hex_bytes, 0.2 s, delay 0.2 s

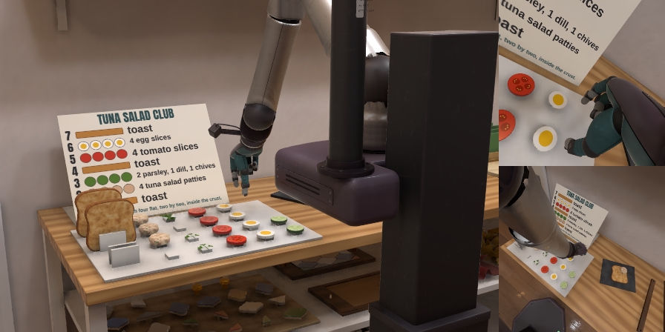R -28 444 1553, 0 100 1, -30 -1 95, 41, tips 15 8 124, 15 85 125, 6 43 74, -10 40 66, -21 39 59. Base. Camera 529, 0 24 97, 100 1 0

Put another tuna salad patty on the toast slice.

A116CE80E7F27E97A492E800800800800800800800800800800800800800800800800800800
